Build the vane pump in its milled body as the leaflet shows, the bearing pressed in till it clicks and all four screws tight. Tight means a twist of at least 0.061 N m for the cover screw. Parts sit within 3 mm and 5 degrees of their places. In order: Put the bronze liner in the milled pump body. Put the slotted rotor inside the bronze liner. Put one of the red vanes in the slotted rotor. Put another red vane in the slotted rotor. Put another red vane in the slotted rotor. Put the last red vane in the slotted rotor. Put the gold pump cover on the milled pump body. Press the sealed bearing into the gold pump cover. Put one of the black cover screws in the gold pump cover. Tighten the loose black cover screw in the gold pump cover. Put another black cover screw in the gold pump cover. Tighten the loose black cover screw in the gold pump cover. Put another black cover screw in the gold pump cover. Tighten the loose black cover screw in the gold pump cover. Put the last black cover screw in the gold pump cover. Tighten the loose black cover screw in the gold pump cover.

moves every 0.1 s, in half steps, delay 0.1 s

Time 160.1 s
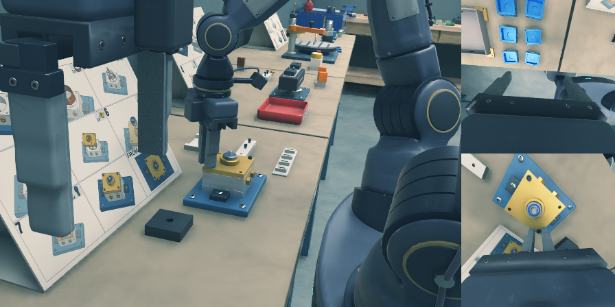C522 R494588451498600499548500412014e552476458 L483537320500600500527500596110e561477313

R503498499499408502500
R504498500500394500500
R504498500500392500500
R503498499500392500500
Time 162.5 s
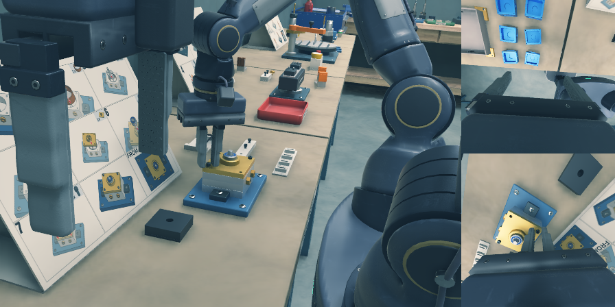C522 R495588451499600502410500456014e551487485 L483537320500600500527500596110e561477313

R503500499500394500500
R503498499500390500500
R501498498500390500486e500524531
R501498498500390500500
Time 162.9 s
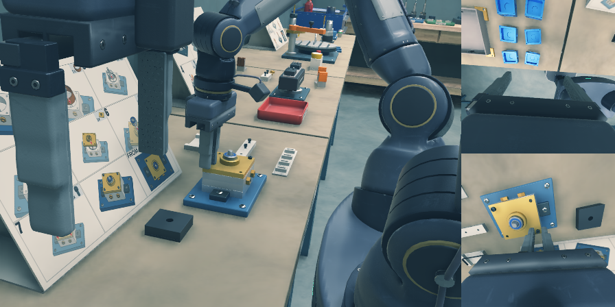C522 R495588451498600501482500402014e551492491 L483537320500600500527500596110e561477313

R502500501498408499500
R502500501500482500500
R502500504500566500500
R502500504500602500500
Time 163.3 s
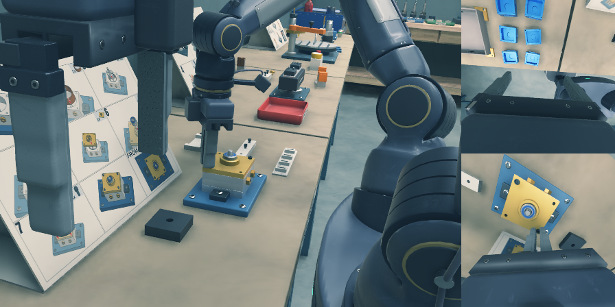C522 R494588451498600500517500402007e551493493 L483537320500600500527500596110e561478313

R502500504500612500500
R502500501502610501500
R502498501502608501500
R502498501500610500500
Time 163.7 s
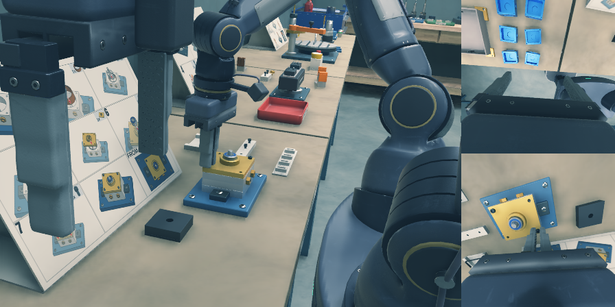C522 R495588451498600501448500415007e551489488 L483537320500600500527500596110e561478313

R503498499500608500500
R503498499500608500500
R503498499500608500500
R501498498502608501500
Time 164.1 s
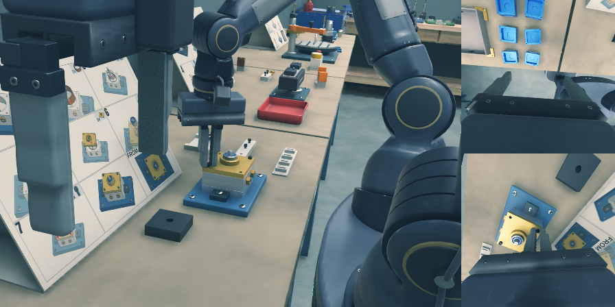C522 R495588451500600502402500481007e551486483 L483537320500600500527500596110e561478313

R501498498502608501500
R501498498499608502500
R501498498499608502500e500492488
R501498498500608500500
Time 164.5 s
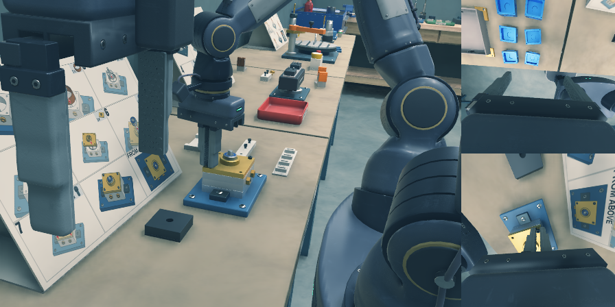C522 R495588451502600502420500559007e551484478 L483537320500600500527500596110e561478313

R500498500500610500500
R500498500501608503500
R498498499501610503500
R497500501502608501500
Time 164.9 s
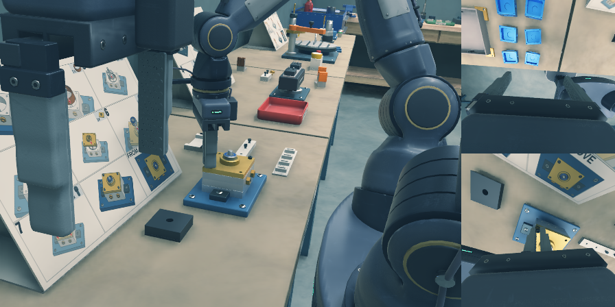C522 R495588451503600500499500600007e551481473 L483537320500600500527500596110e561477313

R497500501500610500500
R497500501499610502500
R497500501501606503500
R499500502502606501500
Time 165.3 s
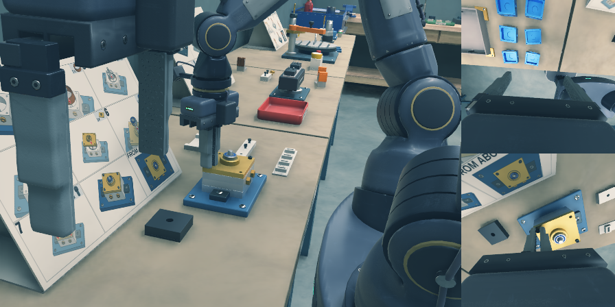C522 R495588451503600498566500575007e551480470 L483537320500600500527500596110e561477313

R499500502502610501500
R499498502502608501500
R501498503500610500500
R501498503500610500500
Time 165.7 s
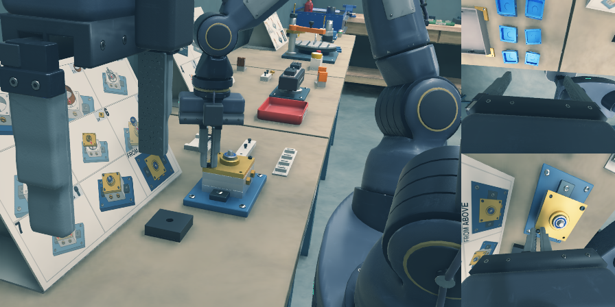C522 R495588451501600497600499504007e552478465 L483537320500600500527500596110e561477313

R501498503502608501500e504494479
R501498503502608501500
R501498503500602500514
R502498504500562500507
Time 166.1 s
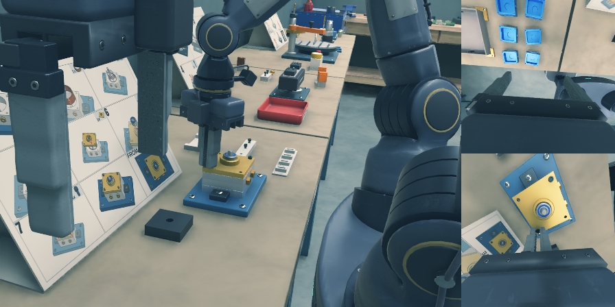C522 R494588451498600498563499423007e552476458 L483537320500600500527500596110e561477313

R502498504502522501500
hold
R503500499
R503500499500500500500
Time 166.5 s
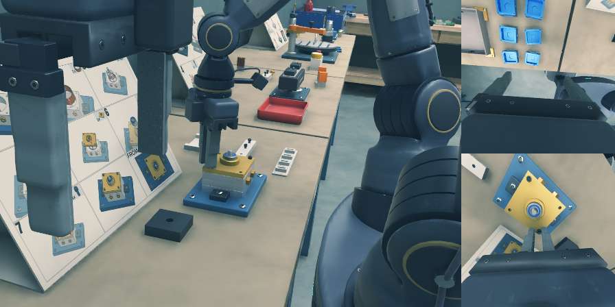C522 R494588451498600499547500412014e553476457 L483537320500600500527500596110e561477313

hold
hold
R503498499500454500500
R503498499500408500500
R502498501500392500500
